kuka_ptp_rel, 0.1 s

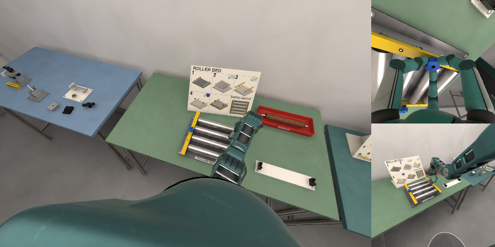R joints 11 34 57 6 -64 168, 576 -91 83, -21 1 -98, -98 0 21, 25, tips 0 -21 152, 17 10 151, -19 11 152. Torso joints 828. Base. Camera 97 26 861, 52 21 -83, 37 -93 0

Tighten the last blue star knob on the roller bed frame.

PTP_REL {A1 0.03, A2 -0.07, A3 0.00, A4 0.03, A5 0.19, A6 -0.14}
GRIP(20.7)
